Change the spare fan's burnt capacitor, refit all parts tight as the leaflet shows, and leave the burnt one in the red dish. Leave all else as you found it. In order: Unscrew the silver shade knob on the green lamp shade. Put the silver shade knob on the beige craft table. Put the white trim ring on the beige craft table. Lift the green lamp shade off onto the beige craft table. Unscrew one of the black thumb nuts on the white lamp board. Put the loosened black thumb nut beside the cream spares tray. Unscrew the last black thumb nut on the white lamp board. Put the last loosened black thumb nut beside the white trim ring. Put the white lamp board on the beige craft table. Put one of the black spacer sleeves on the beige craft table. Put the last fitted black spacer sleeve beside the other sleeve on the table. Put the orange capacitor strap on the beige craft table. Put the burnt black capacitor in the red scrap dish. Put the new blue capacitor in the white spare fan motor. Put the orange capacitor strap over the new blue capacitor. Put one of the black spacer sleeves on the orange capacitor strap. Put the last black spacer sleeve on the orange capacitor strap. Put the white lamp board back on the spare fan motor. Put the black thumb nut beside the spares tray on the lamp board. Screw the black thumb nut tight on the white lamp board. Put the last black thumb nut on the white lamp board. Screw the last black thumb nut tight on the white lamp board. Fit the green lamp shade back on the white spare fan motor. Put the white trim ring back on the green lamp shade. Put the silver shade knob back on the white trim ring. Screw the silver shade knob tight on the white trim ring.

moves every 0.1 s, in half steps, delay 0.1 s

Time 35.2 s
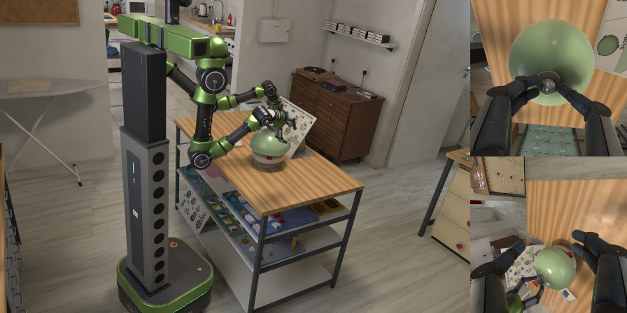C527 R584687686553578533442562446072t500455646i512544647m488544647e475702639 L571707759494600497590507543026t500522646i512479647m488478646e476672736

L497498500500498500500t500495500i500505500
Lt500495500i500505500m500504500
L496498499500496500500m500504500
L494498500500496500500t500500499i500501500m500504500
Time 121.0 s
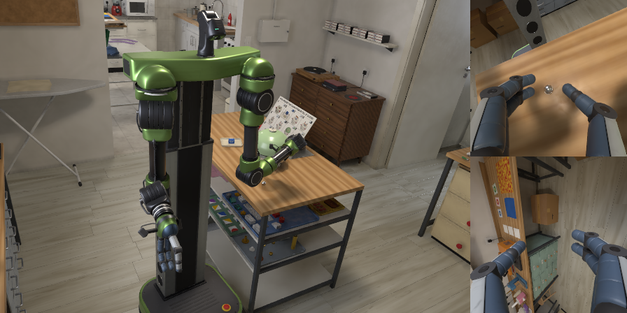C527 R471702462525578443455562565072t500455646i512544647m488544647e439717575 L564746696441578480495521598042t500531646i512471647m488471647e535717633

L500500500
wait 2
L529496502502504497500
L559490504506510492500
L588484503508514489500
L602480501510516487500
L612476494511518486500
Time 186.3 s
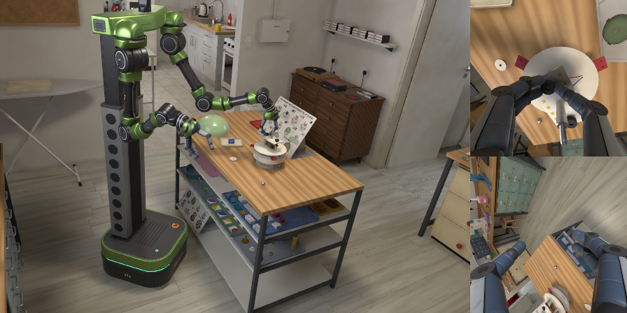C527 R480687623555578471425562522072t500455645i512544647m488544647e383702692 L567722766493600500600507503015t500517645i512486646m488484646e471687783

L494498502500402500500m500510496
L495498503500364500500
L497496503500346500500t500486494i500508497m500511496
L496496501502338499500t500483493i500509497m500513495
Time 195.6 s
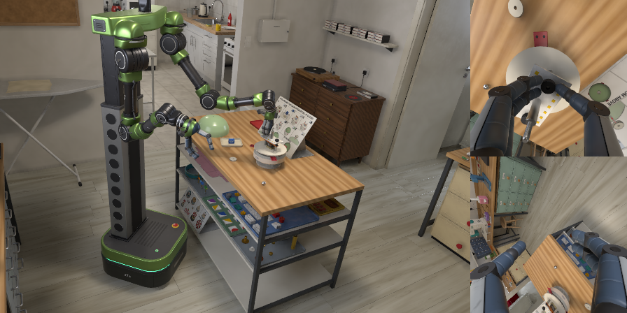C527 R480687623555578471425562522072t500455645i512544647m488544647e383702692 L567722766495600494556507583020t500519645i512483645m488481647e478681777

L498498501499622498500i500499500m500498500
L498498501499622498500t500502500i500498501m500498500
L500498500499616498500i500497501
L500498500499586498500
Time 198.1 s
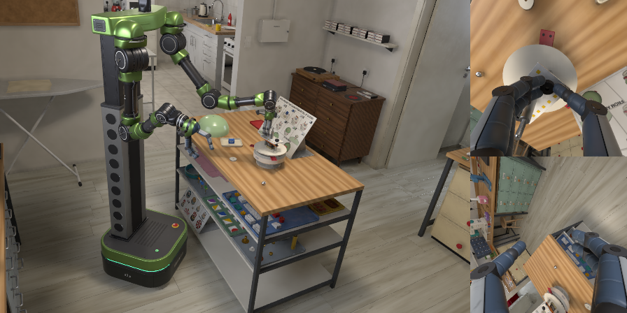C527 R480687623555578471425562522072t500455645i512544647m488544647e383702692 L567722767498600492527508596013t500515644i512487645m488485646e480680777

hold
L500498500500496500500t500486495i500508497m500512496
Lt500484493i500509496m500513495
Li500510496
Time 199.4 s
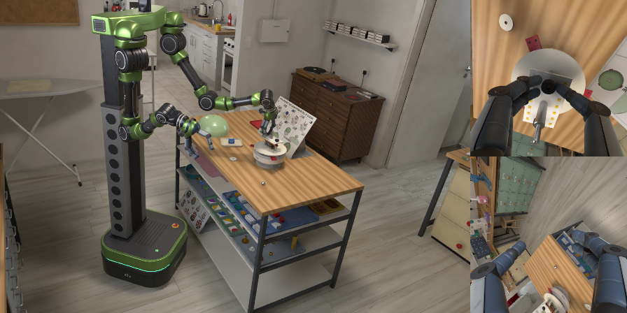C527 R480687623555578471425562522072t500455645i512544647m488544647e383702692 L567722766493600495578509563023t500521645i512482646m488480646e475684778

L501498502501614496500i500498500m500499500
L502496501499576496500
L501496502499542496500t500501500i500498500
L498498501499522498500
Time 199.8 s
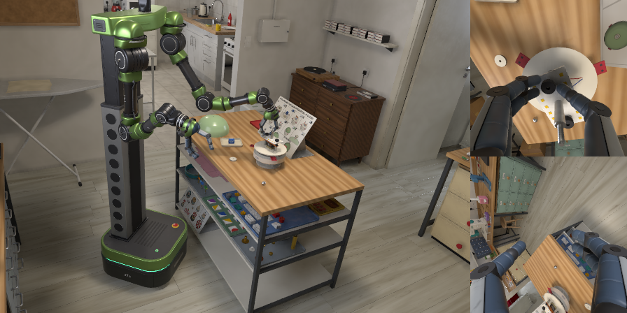C527 R480687623555578471425562522072t500455645i512544647m488544647e383702692 L567722766493600500599507508025t500521645i512480646m488479646e471687782

hold
hold
L498498501
hold
hold
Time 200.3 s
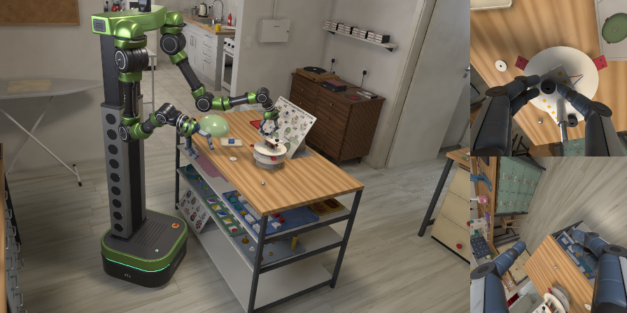C527 R480687623555578471425562522072t500455645i512544647m488544647e383702692 L567722766493600500600507501026t500522645i512479646m488479646e471687783

L499498502498498501500t500496500i500503500m500504500
hold
L499498502498496501500i500503501m500504501
Lt500496500i500503500m500504500
L498500501500496500500i500504500
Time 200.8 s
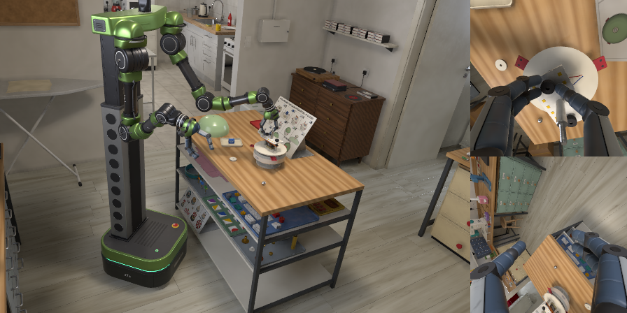C527 R480687623555578471425562522072t500455645i512544647m488544647e383702692 L567722766493600499600507502020t500519645i512481646m488482647e471687783

L498500501500488500500t500496498i500503499m500504498
L498500501501448502500t500488495i500509497m500511496
L497500503501402502500t500482492i500513495m500516494
L497498503501364502500t500484493i500510496m500514495
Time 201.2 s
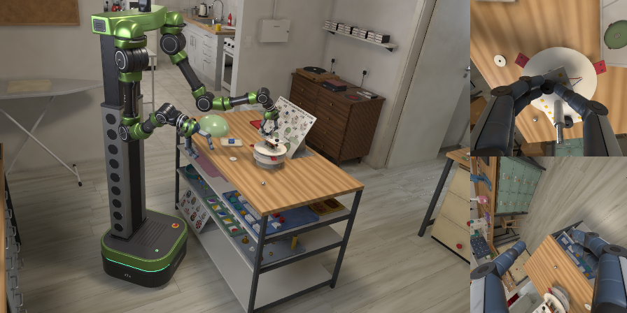C527 R480687623555578471425562522072t500455645i512544647m488544647e383702692 L567722766492600498598508517014t500516644i512486645m488484646e471687782

L497496503502346499500t500483492i500510496m500514494
L497496503504338499500t500481492i500511496m500515494
L497496503504344499500t500480491i500512495m500517493
L499496502504384499500t500481491
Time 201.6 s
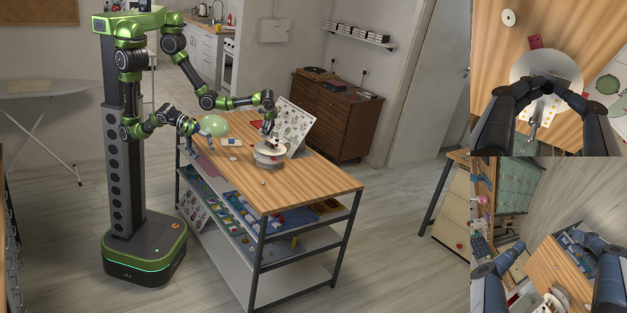C527 R480687623555578471425562522072t500455645i512544647m488544647e383702692 L567722767495600492556509583012t500515644i512486645m488485646e476683778

Lm500516493
hold
Lt500483492
hold
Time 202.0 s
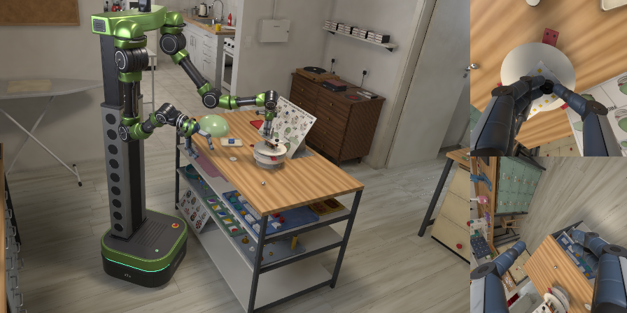C527 R480687623555578471425562522072t500455645i512544647m488544647e383702692 L567722767498600493520508598012t500515644i512486645m488485646e481679776

hold
L500496500500502500500t500487494i500509496m500512495
L500496500500510500500t500495499i500503499m500504499
L500496500500540500500t500501500i500499500m500499500
L502498499499576498500t500502500i500498500m500498500
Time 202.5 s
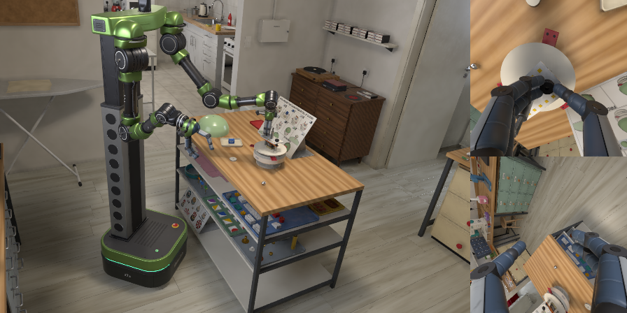C527 R480687623555578471425562522072t500455645i512544647m488544647e383702692 L567722767498600493522507597014t500516644i512485645m488484646e481679776

L502498499499604498500t500503500i500497500m500497500
L500498500499618498500
L500498500499622498500
L498498501499622498500
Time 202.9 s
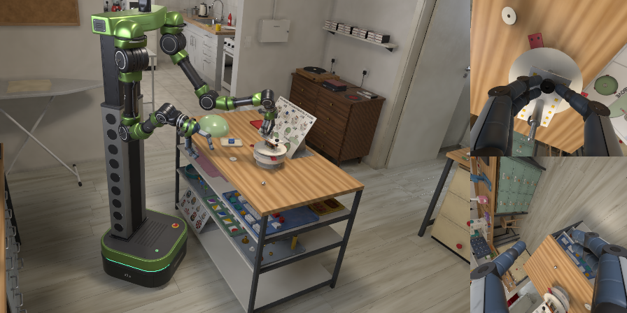C527 R480687623555578471425562522072t500455645i512544647m488544647e383702692 L567722766494600494569508572020t500519644i512482646m488481646e477683778

L500498500499622498500t500501500i500498500m500498500
L501498502499616498500
L501498502499586496500t500501500
Lt500502501i500498501m500499500
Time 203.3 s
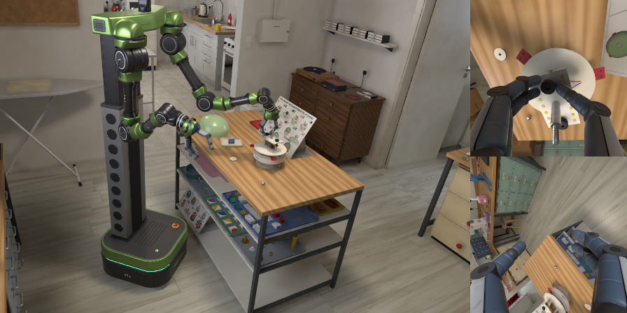C527 R480687623555578471425562522072t500455645i512544647m488544647e383702692 L567722766492600499598508516022t500520644i512481646m488480646e472686781

Lt500502501m500499500
Lt500502501
L498498499500502500500i500499500
hold
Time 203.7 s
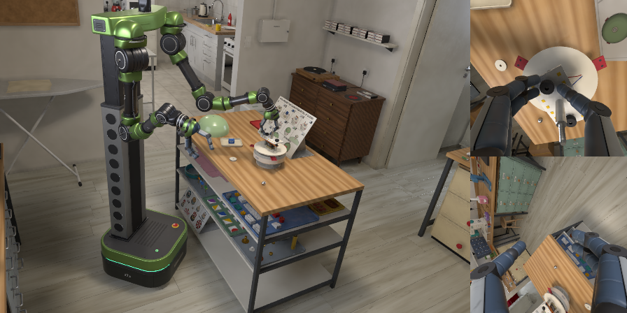C527 R480687623555578471425562522072t500455645i512544647m488544647e383702692 L567722766493600499600507502026t500522645i512479647m488479646e471687783

L498498501t500501500
Lt500496500i500504500m500504500
L496500501500498500500t500495500
L496500501i500504500m500505500
L496500501500496500500t500496500i500505500m500505500
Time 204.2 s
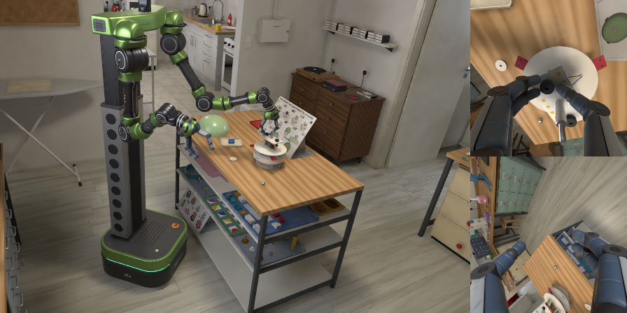C527 R480687623555578471425562522072t500455645i512544647m488544647e383702692 L567722766493600500600507501021t500520645i512481646m488481646e471687783

Lt500492497i500506498m500506498
L498498501500496500500t500485494i500511496m500512496
L498498501500488500500t500484493i500510496m500512495
L496498501500448500500t500486494
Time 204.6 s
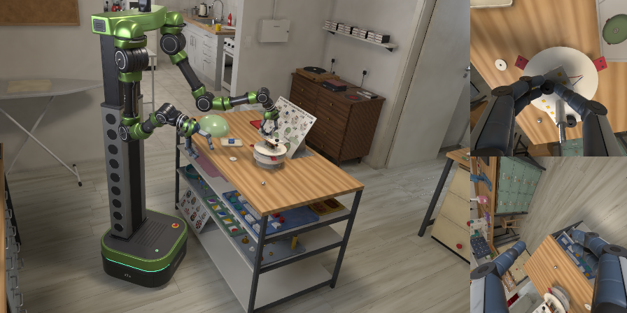C527 R480687623555578471425562522072t500455645i512544647m488544647e383702692 L567722766493600499600507503014t500516645i512486646m488484646e471687783

L497498503501402502500t500487495i500508497m500511496
L495498503501364502500t500488495
L497496503502346499500t500486494m500511496
L496498501502338499500t500485494i500509497m500513496
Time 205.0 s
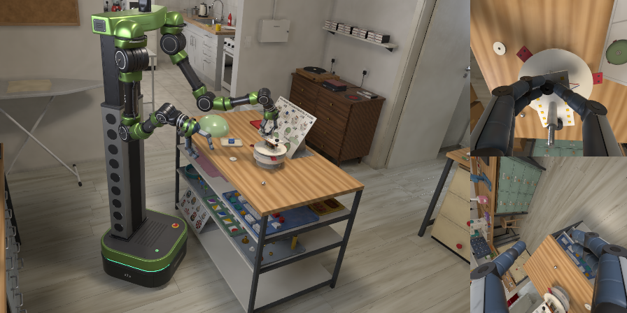C527 R480687623555578471425562522072t500455645i512544647m488544647e383702692 L567722767492600496590509542013t500516645i512486645m488484646e473686781

L497496503504344499500t500483493i500510496m500514495
L499496502504384499500
Lt500484493
Lt500485494
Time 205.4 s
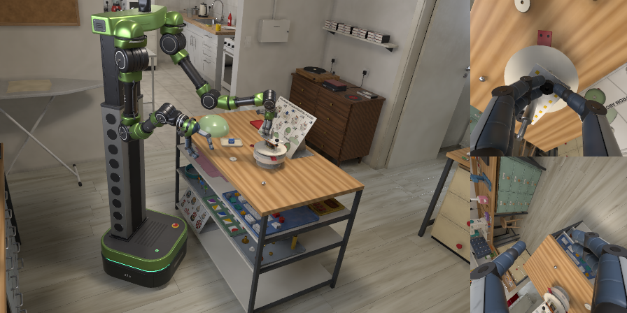C527 R480687623555578471425562522072t500455645i512544647m488544647e383702692 L567722767497600492531509595013t500515644i512486645m488484646e480680777

hold
hold
L501498502500498500500
Lt500486494i500509497m500513495
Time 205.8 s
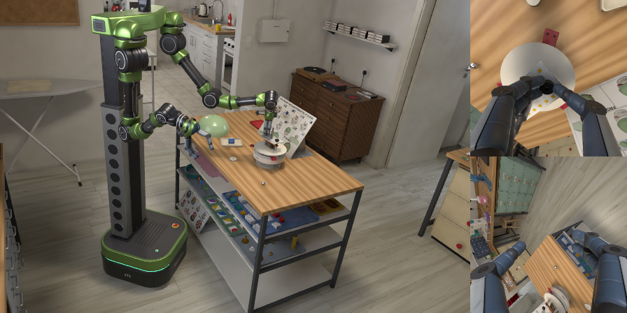C527 R480687623555578471425562522072t500455645i512544647m488544647e383702692 L567722767498600493520507598013t500515644i512486645m488484646e481679776

hold
Lt500490496i500507498m500510497
L500498500500502500500t500497499i500503499m500503499
L500498500500510500500t500501500i500499500m500499500
L502498499500542500500t500502500i500498500m500498500
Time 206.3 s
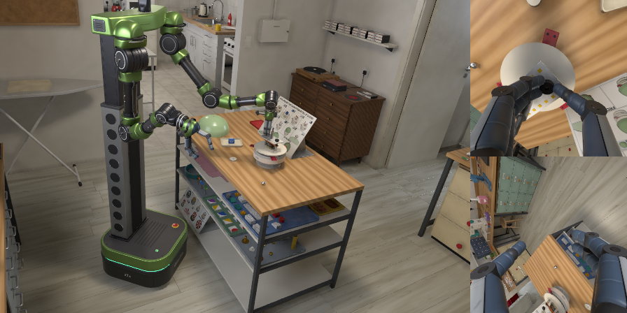C527 R480687623555578471425562522072t500455645i512544647m488544647e383702692 L567722767498600493519507598014t500516645i512485646m488483647e481678776

L502498499499576498500t500503500i500497500m500497500
L500498500499604498500t500503500i500497500m500497500
L500498500499616498500
L499498502499620498500
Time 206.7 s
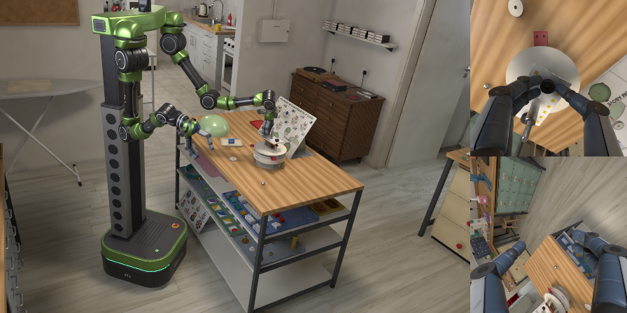C527 R480687623555578471425562522072t500455645i512544647m488544647e383702692 L567722767495600494556508583021t500519645i512482646m488480647e478681777

L498498501499622498500t500502500i500498500m500499500
L500498500499622498500i500498500m500499500
L500496500499618498500t500502500i500498500
L501498502499586496500
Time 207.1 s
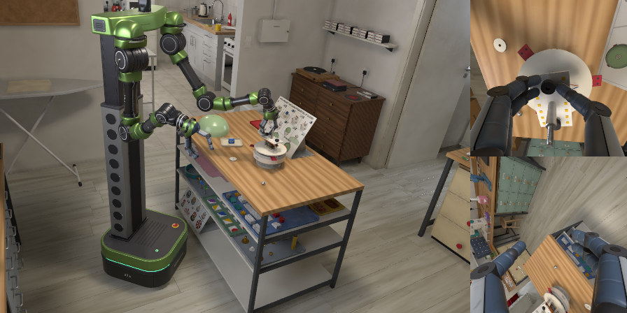C527 R480687623555578471425562522072t500455645i512544647m488544647e383702692 L567722766492600498595508531024t500521645i512480646m488479647e473686781

L501498502499550496500t500501501i500499501
L501498502
Li500499500
hold
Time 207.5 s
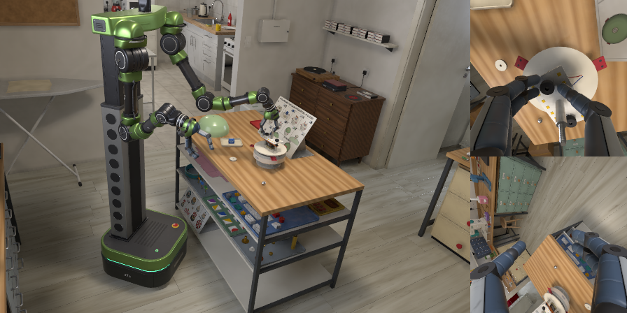C527 R480687623555578471425562522072t500455645i512544647m488544647e383702692 L567722766493600500600507502027t500523646i512479647m488479647e471687783

hold
L496498501500498500500t500495500i500504500m500504500
Lt500494500m500505500
L496498501500496500500t500494500i500504500m500505500
Li500505500m500504500
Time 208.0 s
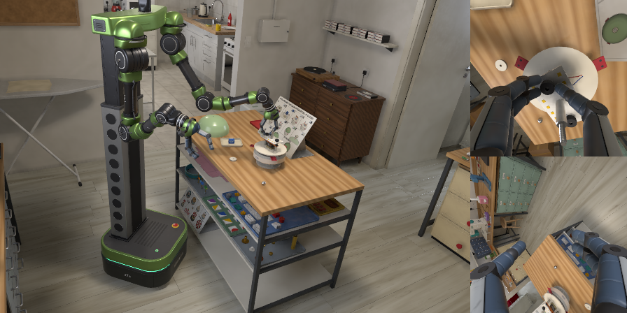C527 R480687623555578471425562522072t500455645i512544647m488544647e383702692 L567722767493600500600507502019t500518646i512482646m488482647e471687783

L498498501500496500500t500491496i500506498m500507497
L498498501500488500500t500483492i500511496m500513495
L496498501501448502500t500482491i500511495m500514494
L496498501501402502500t500484493i500509496m500513495
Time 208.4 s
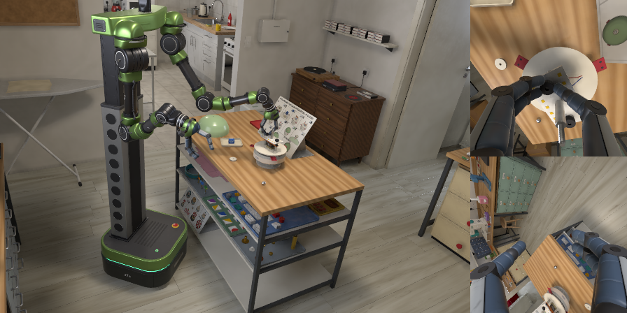C527 R480687623555578471425562522072t500455645i512544647m488544647e383702692 L567722767493600499600507506013t500515645i512486645m488484646e471687783

L494496502500364500500t500485494i500508497
L496496501502346499500m500514495
L496496501502338499500t500484493i500508497
L498496501504344499500
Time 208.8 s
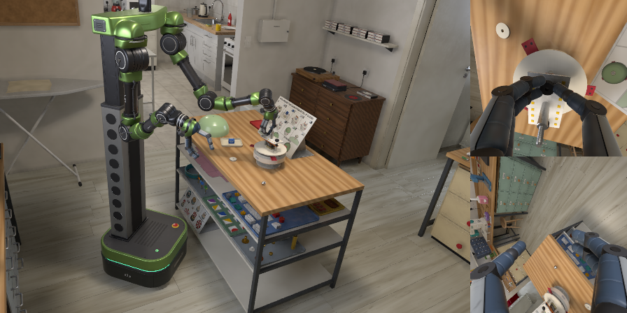C527 R480687623555578471425562522072t500455645i512544647m488544647e383702692 L567722767494600494573509568013t500515645i512487645m488484646e474685780

L498496501504384499500
L500496500504432499500
hold
hold
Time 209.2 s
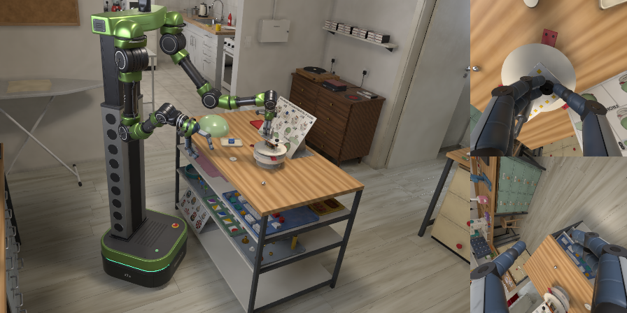C527 R480687623555578471425562522072t500455645i512544647m488544647e383702692 L566722767498600492522508597012t500515644i512487645m488484646e481679777

hold
hold
L502496499500502500500t500488495i500506498m500511496
L502496499500510500500t500496499i500502500m500504499
L502496499499540498500t500501500i500499500m500499500
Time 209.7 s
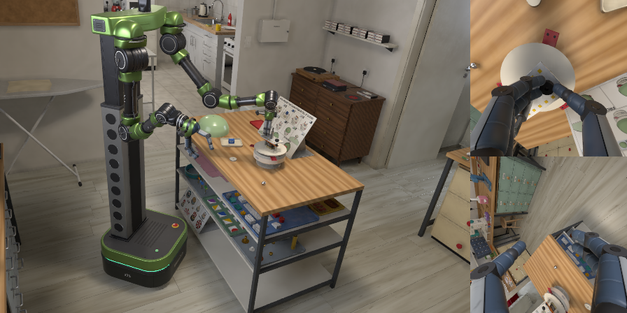C527 R480687623555578471425562522072t500455645i512544647m488544647e383702692 L566722767498600493519507598013t500515644i512487645m488484646e481679776

L504498499499576498500t500502500i500498500m500498500
L504498499499604498500t500503500i500497500m500497500
L502498499499618498500i500497500m500496500
L500498500499622498500t500502500m500497500
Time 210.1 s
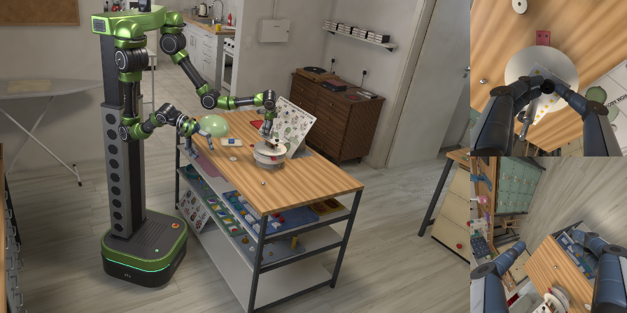C527 R480687623555578471425562522072t500455645i512544647m488544647e383702692 L567722767496600493549508587018t500518645i512484646m488482646e478681777

L498498501499622498500i500499499
L499498502499622498500t500502500i500499500
L499496502499616496500t500502500i500498501
L501498502499586496500t500502500i500497501
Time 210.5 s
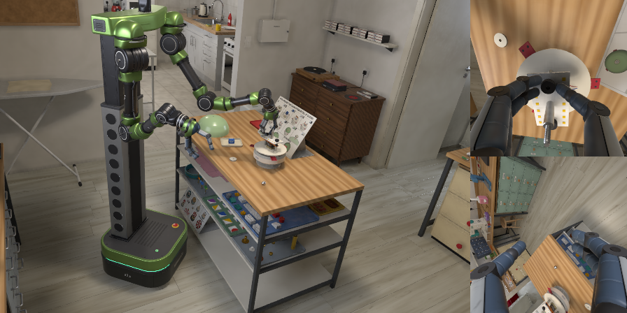C527 R480687623555578471425562522072t500455645i512544647m488544647e383702692 L567722766492600497592509538023t500520645i512482645m488479646e473686781

hold
hold
hold
L496498501500502500500
